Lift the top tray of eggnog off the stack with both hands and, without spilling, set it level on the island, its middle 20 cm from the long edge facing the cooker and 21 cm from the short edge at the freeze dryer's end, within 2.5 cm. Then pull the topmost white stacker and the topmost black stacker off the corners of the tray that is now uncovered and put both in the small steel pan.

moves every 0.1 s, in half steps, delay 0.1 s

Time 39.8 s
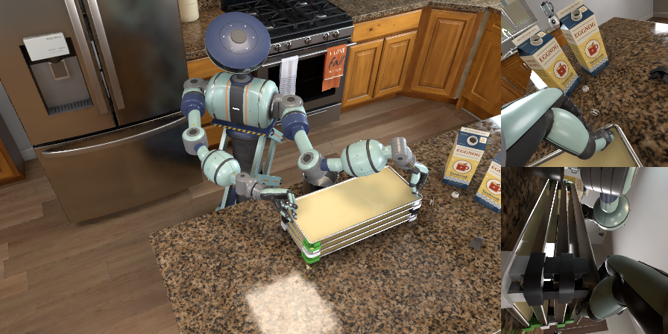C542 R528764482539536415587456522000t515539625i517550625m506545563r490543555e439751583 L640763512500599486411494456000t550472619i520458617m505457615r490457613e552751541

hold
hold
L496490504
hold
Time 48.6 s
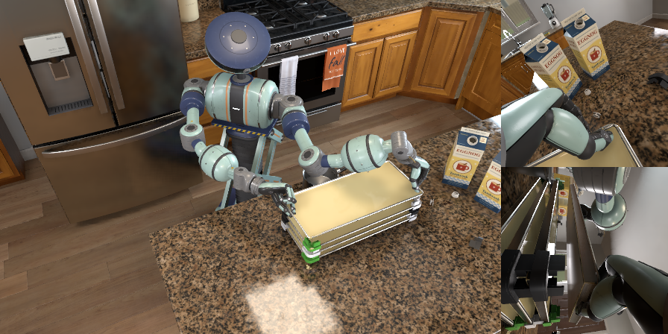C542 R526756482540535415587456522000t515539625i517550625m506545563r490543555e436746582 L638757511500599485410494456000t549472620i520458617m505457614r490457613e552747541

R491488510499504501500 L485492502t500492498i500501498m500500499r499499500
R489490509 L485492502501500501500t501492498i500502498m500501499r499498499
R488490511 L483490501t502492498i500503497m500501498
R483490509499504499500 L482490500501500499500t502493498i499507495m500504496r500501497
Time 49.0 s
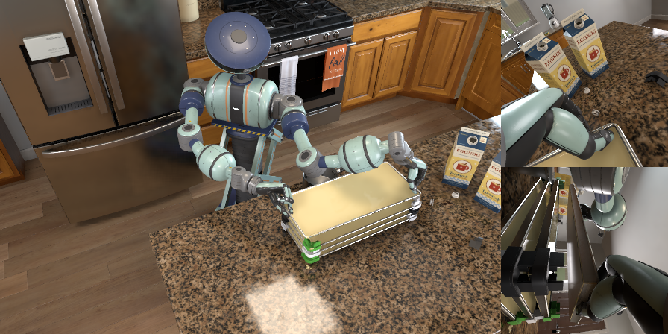C542 R524756482539535415587457522000t515540625i517550625m506545563r490543555e433746582 L635757510500599486410493457001t550471619i520455618m505455616r489454614e550747540

R482490508 L482490500i499509494m500507495r500504496
R482490508500504500500 L482486500500500500500t500494498m500508493r501507496
R482488508 L480486501500502500500
R481490510 L479488500
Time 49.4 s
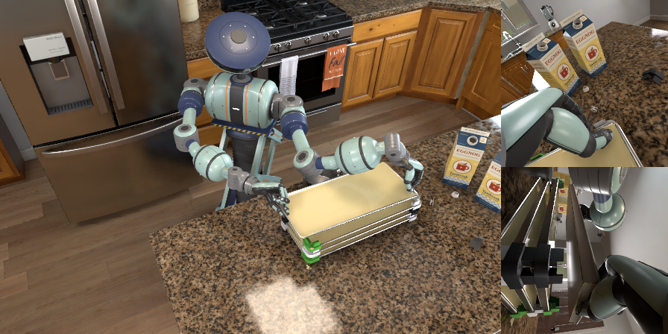C542 R520756482538535414587456521000t515539625i517550625m506545563r490543555e429746582 L632756509500599486410494458000t551471619i521457617m505456614r488455612e547748540

R482490511500504500500 L479490500
R481490510 L477490498500500500500
R481490510499504501500 L477492498
R482490508 L477492498
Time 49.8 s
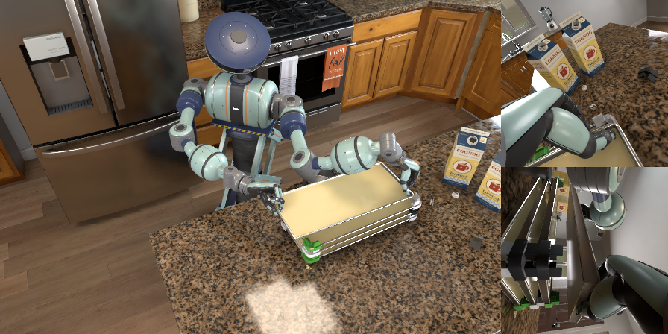C542 R515756482537535414588456519000t515539625i517550625m506545563r490543555e425746583 L627756507500599485409494459000t551472619i520457616m505457614r489456612e544749540

R482490508 L477492498500500500500
R481490510500504500500 L477492498
R481490510 L477492498
R481490510 L477490498501500501500
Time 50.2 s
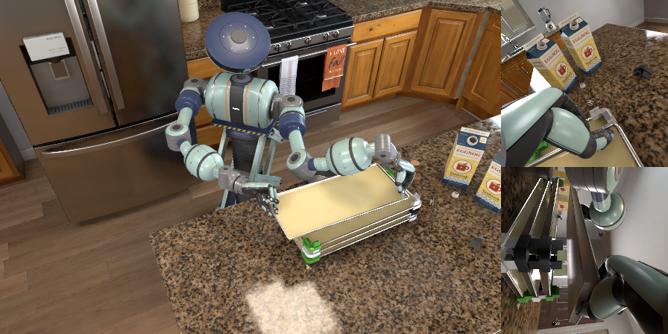C542 R510756481536535413588456518000t515539625i517550625m506545563r490543555e421746583 L623756506500599485408494460000t551472619i520458616m505457613r489456612e541749540

R482490508497504500500 L479492500e482492500
R482490508 L479492500499500501500e482494500
R483490509 L479492500
R485490508500504500500 L479492500500500500500
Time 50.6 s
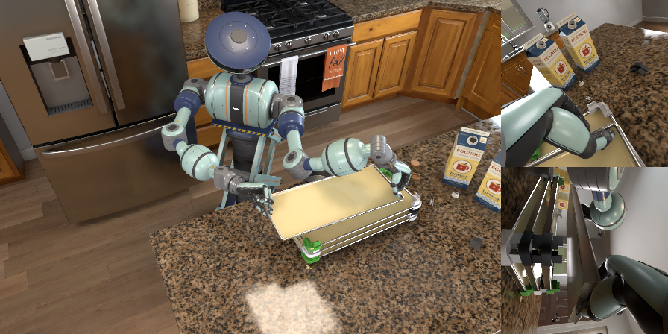C542 R506756481535535413588456518000t515539625i517550625m506545563r490543555e417746584 L619756504499599485408494461000t551472619i520458616m505457613r489457612e537749540

R485488508 L482490500
R486490509 L482490500500500500500
R489490509499504501500 L483490501
R489490509 L485492502
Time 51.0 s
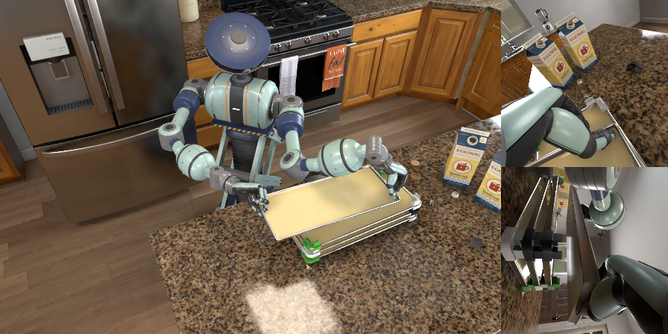C542 R503756481534535413588456517000t515539625i517550625m506545563r490543555e414746584 L616756503500599485408494462000t551472619i520458616m505457613r489457612e535749540

R492488509 L486492501
R492488509 L487492502
R493488507 L487492502500500500500
R495490509 L489492503
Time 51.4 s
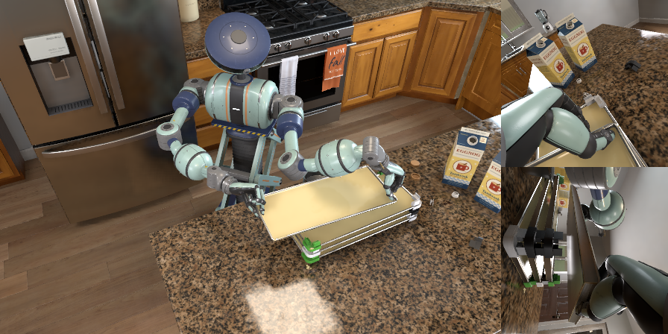C542 R500756481533535412588456516000t515539625i517550625m506545563r490543555e413746585 L613756502500599486407494463000t551472619i520458616m505457613r489457612e533750540

R496490510 L492492503
R498490509 L492492503
hold
R500488508 L494494503
